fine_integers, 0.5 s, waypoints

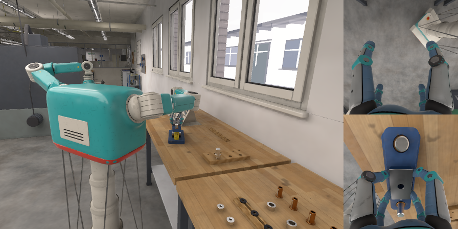R 562 -125 116, 0 -1 -100, -27 -96 1, 57, tips 0 -35 122, 36 0 123, 0 36 122, -36 0 122. L 291 402 277, 0 0 -100, 0 -100 0, 126, tips 0 73 123, 73 0 123, 0 -73 123, -73 0 123. Base. Camera -608 -738 529, 84 47 -26, 49 -87 1
56193,-12542,11616,31013,-4322,-41,5699,0,-3484,12224,3584,0,12251,0,3555,12231,-3552,0,12237,29147,40196,27712,-31391,-6,-1,12610,0,7273,12312,7280,0,12308,0,-7281,12308,-7280,0,12308,0,0,0

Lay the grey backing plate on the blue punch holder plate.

56204,-12451,11528,31037,-4322,-6,6551,0,-3989,12238,4056,0,12278,0,4023,12253,-3992,0,12259,29128,40223,27713,-31392,-6,2,12610,0,7273,12311,7281,0,12307,0,-7281,12308,-7280,0,12308,4,-3,7
